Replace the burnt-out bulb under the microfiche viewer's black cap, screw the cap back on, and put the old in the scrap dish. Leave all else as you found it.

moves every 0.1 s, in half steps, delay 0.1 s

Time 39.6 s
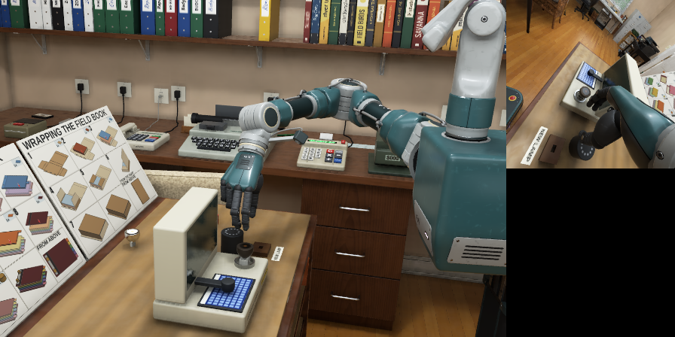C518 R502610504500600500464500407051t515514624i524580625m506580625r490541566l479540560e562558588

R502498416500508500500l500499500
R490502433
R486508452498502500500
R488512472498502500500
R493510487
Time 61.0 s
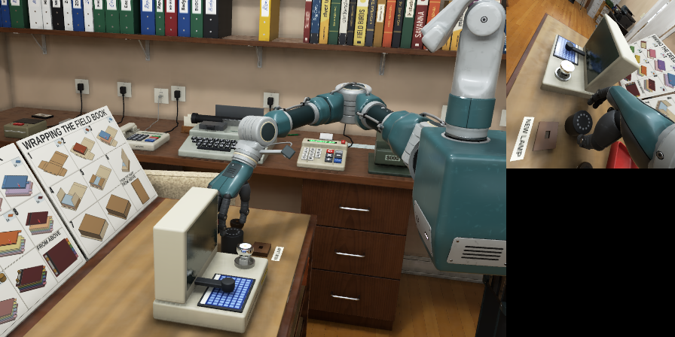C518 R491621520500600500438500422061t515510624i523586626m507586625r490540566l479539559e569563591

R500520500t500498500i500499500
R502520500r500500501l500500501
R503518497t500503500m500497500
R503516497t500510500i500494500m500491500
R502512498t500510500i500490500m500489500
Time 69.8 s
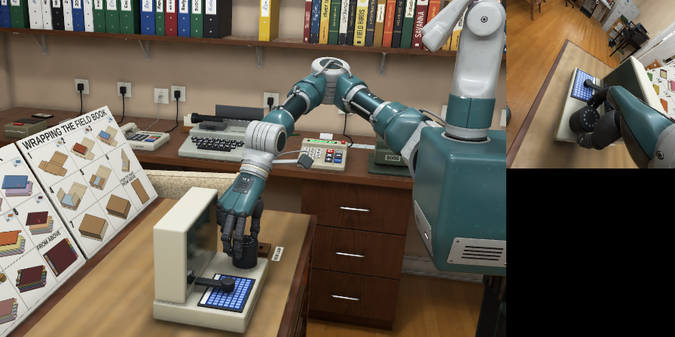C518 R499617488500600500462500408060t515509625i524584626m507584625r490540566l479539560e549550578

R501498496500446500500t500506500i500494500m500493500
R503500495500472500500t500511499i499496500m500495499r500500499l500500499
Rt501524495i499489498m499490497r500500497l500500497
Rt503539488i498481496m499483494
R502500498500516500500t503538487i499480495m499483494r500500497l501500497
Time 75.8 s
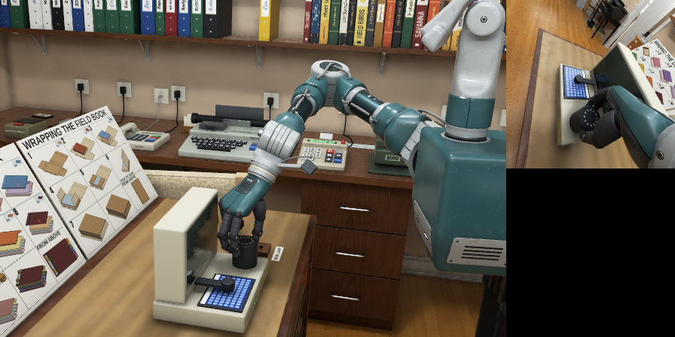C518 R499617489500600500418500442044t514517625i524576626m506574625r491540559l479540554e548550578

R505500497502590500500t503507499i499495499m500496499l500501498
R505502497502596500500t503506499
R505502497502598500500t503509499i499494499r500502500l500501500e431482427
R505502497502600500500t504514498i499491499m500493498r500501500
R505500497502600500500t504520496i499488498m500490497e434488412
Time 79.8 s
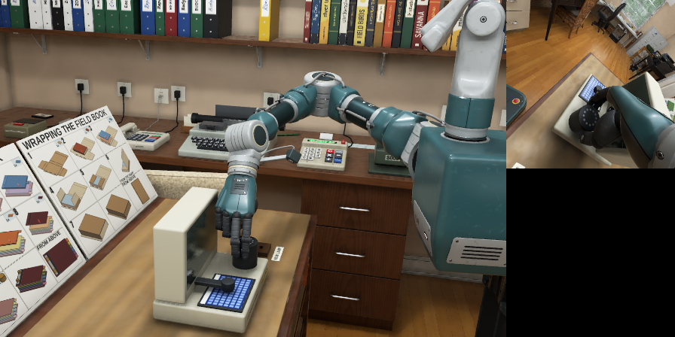C518 R499617488500600500486500401048t515515624i524578625m506578625r490540566l479539560e546555578

R503500497500526502500t500508499m500497499
R504500499500552500500t502525495i499490498m500491497r500500497l500500498
R504500499500564500500t504539489i498484497m500485495
R503498497500566500500i498483496r500500497l501500497
R505500495500566500500t505534490i498481496m499484495r500500497l501500497e506484501
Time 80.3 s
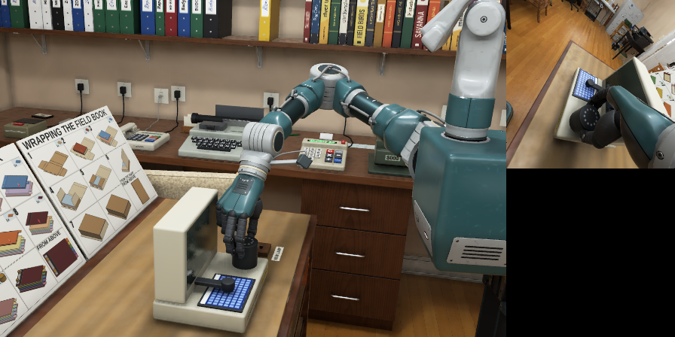C518 R499617489500600501445501417043t513518624i524576625m506575625r490540563l479539557e550548578

R505500495500570500500t505530492i499484497m499486496e495524503
R505500497500576500500t506525494i499487498m500489497r500500497l500500498e484534499
R503500497500584500500t506519496i499490498m500492498r500500497l500500498
R505500495502592500500t505514498i499492499m500494499l500500498
R505500495502598500500t504512498i499493499m500495499r500501497l500501498e433484437
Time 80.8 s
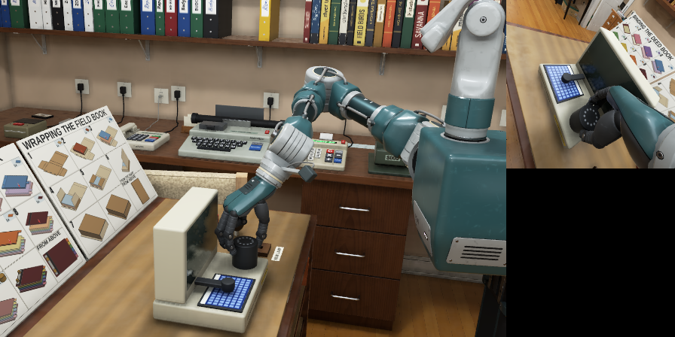C518 R499617489501600500403500475043t514518624i524577625m506575625r490540559l479540554e543551574

R505500495502600500500t504510499l500501498
R505502497502600500500t504512498i499492499e430484415
R503502497502600500500t504516497i499490498m500493498r500501499l500501499
R503500497502600500500t504519496i499489498m500491498e446486411
R503502497502600500500t504522496i499488498m500490498r500502499l500501499e460464408
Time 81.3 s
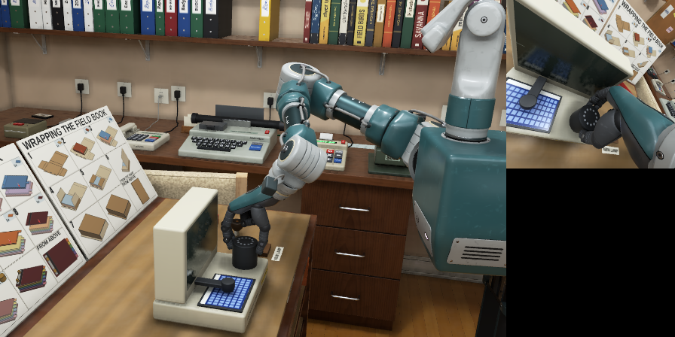C518 R500617489500600499421500562044t515517624i524576625m506575625r490541557l478541551e526547553

R503502497503594497500t502512498i499493499m500495499r500501500e477442411
R504500499503582497500t500501500i500499500m500501500r500499500l500499500e488448427
R502500500502562500500t500499500i500501500l500499501e495464450
R502500500500532500500t500499500i500502500m500502500
Rt501499500i500503500m500503500
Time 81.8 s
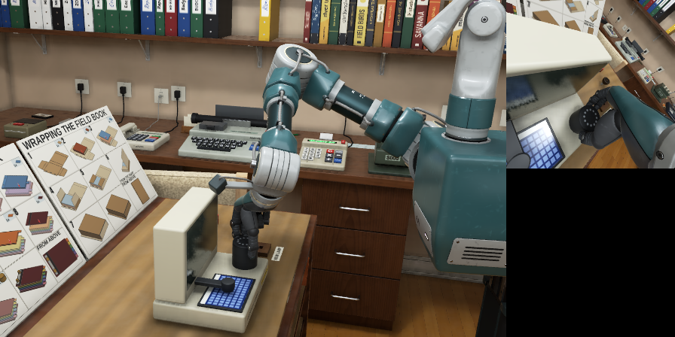C518 R500617489499600500473500596047t514514624i524578625m506576625r490541557l478541552e523536537

Rt501498500i500503500m500503500
Rt501494500i500507500m500507500r500500503l501500502
Rt501494500i500505500m500507500r500499504
Rr499501505l501499505
Rt500499500i500501500r500500505
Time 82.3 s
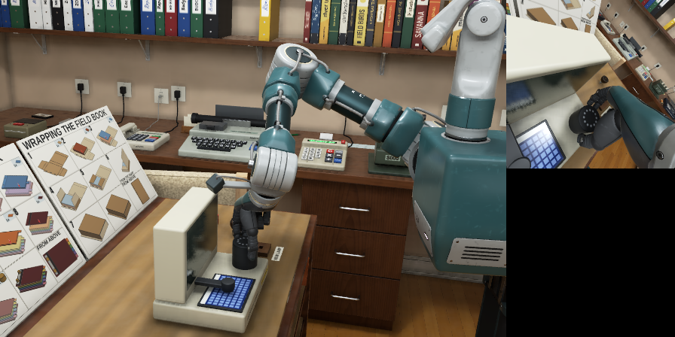C518 R500617489500600500473500596061t515508624i524584625m506584625r490540561l479540554e523536537

R503500497502488500500r500500504l500500503
R502500498500464500500t500501500r500499503l500500502
R502498498500440500500r500500502l500500502
R502498498500422500500e524488546
R502498498500412500500r500500501
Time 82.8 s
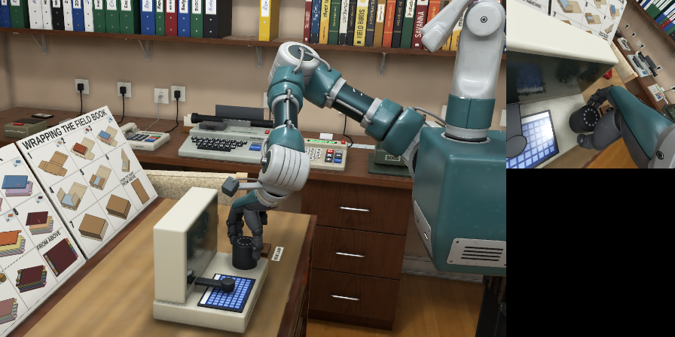C518 R500617489500600500438500578061t515508624i524585625m506585625r490540565l478540559e526535543

R502498498500410500500l500499501
R502498498500410502500e544508579
R501500496498410502500
R501500496498410500500e559514583
R500498498500410500500
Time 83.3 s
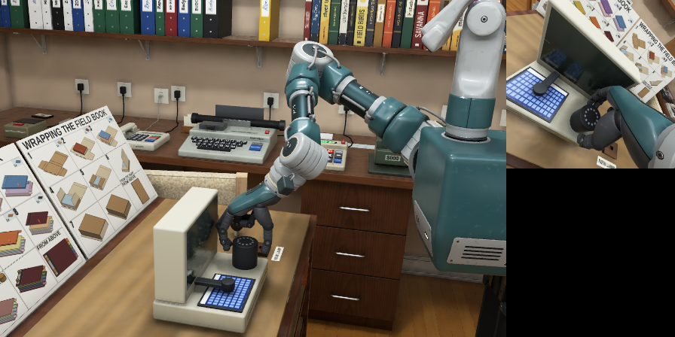C518 R499617489500600500400500506061t515508624i524585625m506585625r490540566l478539560e538537563

R500496498500412500500
R500500498498414500500
R500500498498418500500e543502536
R500498498498428500500
R497496497498438500500
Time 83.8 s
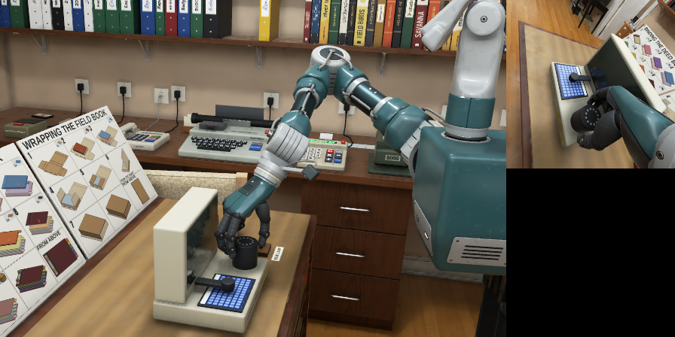C518 R499617489500600501424501435061t515508624i524585625m506585625r490540566l478539560e549538574

R497498497498440500500t500505500i500495500m500496500e506528517
R498500498498438500500t500511500i500489500m500490500e497560523
R500500500498446500500t500508500i499496500m500497500l501500499
R502500498500470500500t500499500i500499500l501500500
Rt499498500m500497500
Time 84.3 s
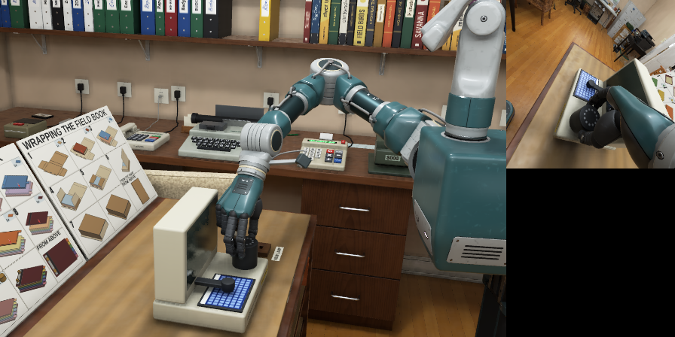C518 R499617488500600500462500408050t516515624i524579625m506580625r490540566l479539559e549548578

Rt500511498i500494499m500494499r500500499l500500499
R502500500500510502500t501528494i499486498m500487497r500500497l500500498
R502500500500534502500t503542487i498480496m500483495l501500497
R502500498500554500500m500482494r500500497
R503500497500560498500t503538488i498479495m499481494r500500497l501501497e504494499
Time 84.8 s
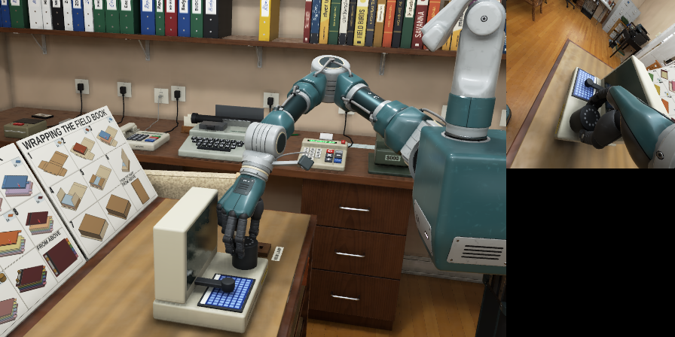C518 R499617488500600500443500418043t515517624i524576625m506576624r490540563l479539557e550543577

R503500497502562500500t504535490i498482496m499483495r500500497e495528507
R504500499502568500500t504529493i498485498m500486497r500500497l500500498e485542505
R504500499500580500500t504523495i498488498m500489498r500500497l500500498
R503500497500588500500t503517497i498491499m500492499l500500498
R503502497500590500500t502513498i498492499m500494499r500501498l500501498
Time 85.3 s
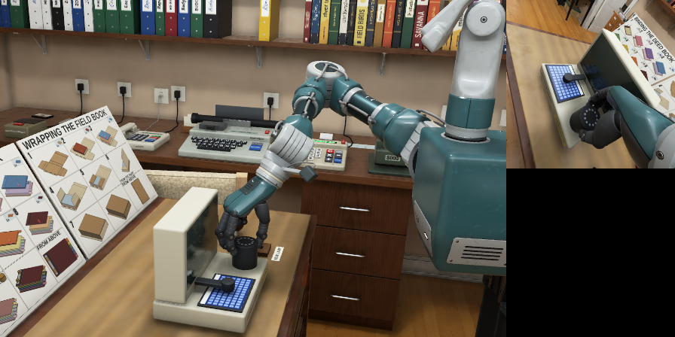C518 R499617489500600500404500472044t515517624i524576625m506576625r490540559l479540553e544548574

R503502497500592500500t501511499i499494499m500495499e437484434
R504502499502592500500i499493499m500494498r499501499l500501499
R504502499502590498500t502516498i499491499m500492498r499501499l500501499e441480417
R504502499502590498500t502521496i499489498m500490497e449476415
R504502499502592498500t502522496r500501499l500501499
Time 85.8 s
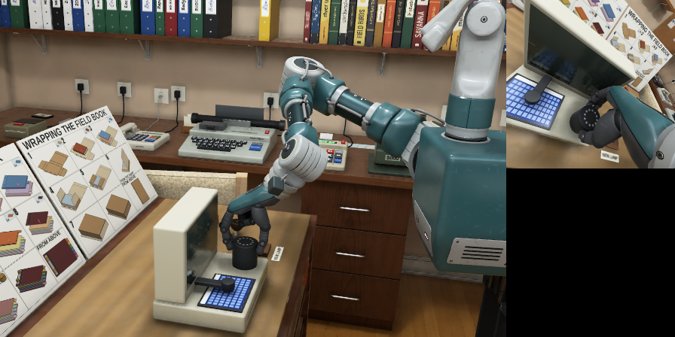C518 R499617489499600499415500552045t515516625i524576625m506576625r490541557l478541551e528543554

R504502499502592498500r500502499e464490426
R504502501502586498500t504521496e477476431
R506502501502576498500i498491499e488462437
R506502501502556500500t508520496m499491498
R504500501500530500500t509519497
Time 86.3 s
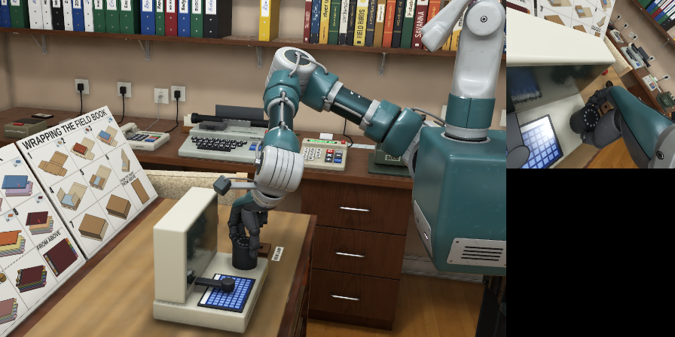C518 R500617489500600500469499595043t511517624i525576626m506574624r490543556l478542551e522537538

Rt510517497m500494499e501498494
Rt510515497i497491498m500495499
Rt510515498i498492499m500497500
Rt511514498i498493498
Rt511515498i498493499m500497499
hold
Rt511517498i498492499m500496499
Rt511518497
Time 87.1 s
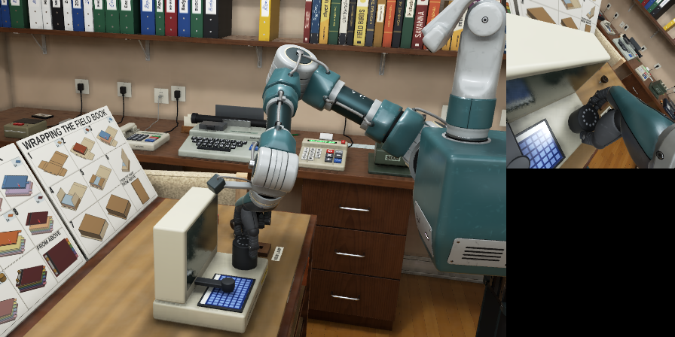C518 R500617489500600500473500596043t513516624i524576625m506573625r490543556l478542551e522537537

Ri499491498
Rt506510499i499495499m500498499
Rt501501500i500499500m500499500
Rt500499500i500501500m500501500
R500500498500500500500t501499500i500502500m500502500
Rt501499500i500503500m500503500
R502500498t501498500i500503500m500503500
Rt502493500i500507500m500509500r500499502l500499501
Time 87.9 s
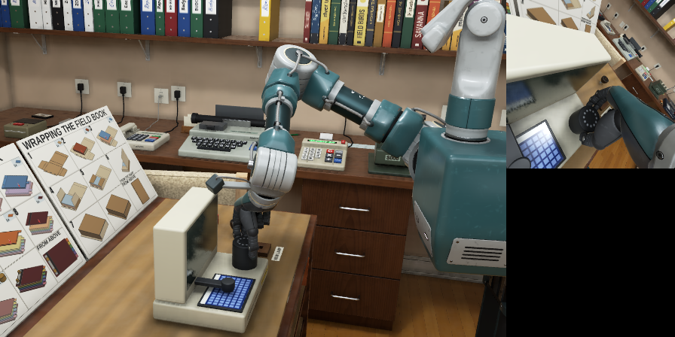C518 R500617489500600500473500596050t512513624i524579625m506577625r490543556l478542551e522537537

Rt503494500r500499504l501498505
Rt502497500r500497505l500499504
Rm500502501r500499506l501498504
R503492497i500501500l501498503e503490497
R504476499r500501503l501499503e513468493
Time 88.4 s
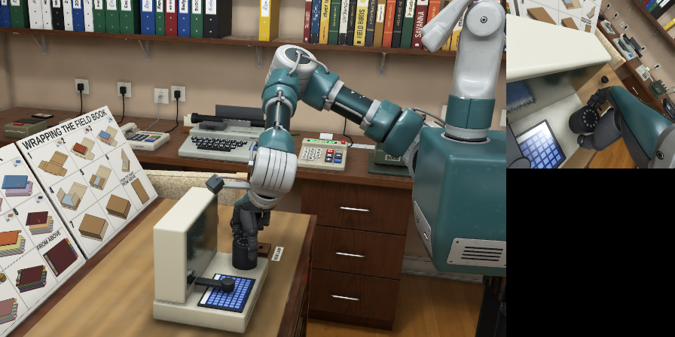C518 R500617489500600500473500596062t514508624i524585625m506585625r490541563l479539556e523536537

R502464502500502502500t501505500i500496500m500496500r500500503l500500503e520458496
R504458509501504504500t501511500i500495500m500495499r500499501e522466507
R502464528504508507500t500502500i500499500m500498500r500499501e524476524
R500474555504512511500t500505500i500497500m500497500
R498486576503516514500t500498500i500499500m500499500
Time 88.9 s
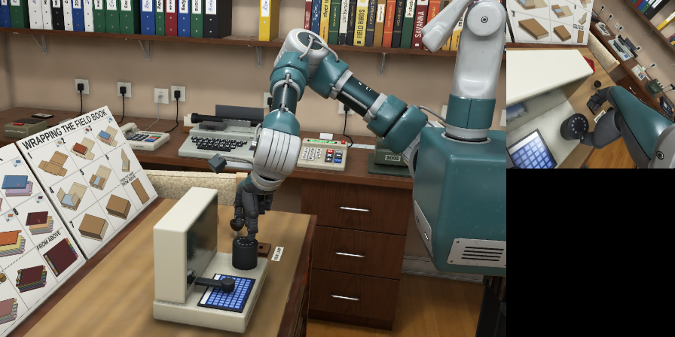C518 R500608496494600502478497598052t515514624i524581625m506581625r490540566l479539559e529528541

R498494593503518516500
R495500601504520520500m500501500
R493506602505522522500e541510569
R493516600503522522500e543512564
R492530596502520520500
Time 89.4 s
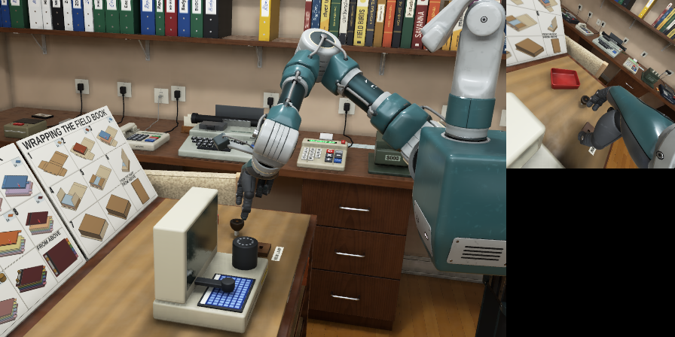C518 R497609523478597507498493600052t515513624i524580625m506580625r490540566l479539559e540530560

R495540589501516516500e532544563
R496546577502512510500e526564564
R498546558502508508500e521570557
R499538535e512556536
R501524514e503532516
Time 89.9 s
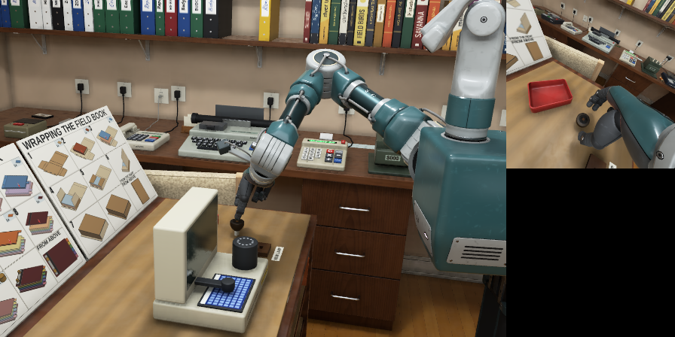C518 R496620542470595509508493599052t515513624i524580625m506581625r490540566l479539559e547544575

R502510502
hold
hold
hold
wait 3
R502512502
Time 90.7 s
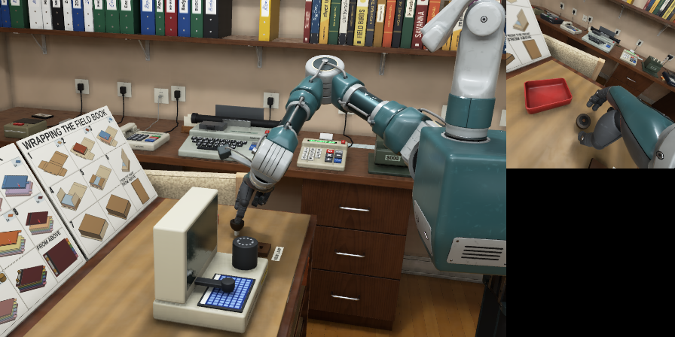C518 R496622542469595510508492599052t515513624i524580625m506581625r490540566l479539559e547545575

R503522503e500524508
R501526504e498532509
R498520502t500503500i500497500m500497500e500528510
R498514500t500509500i500492500m500492500
R498510498t500512500i500488500m500488500
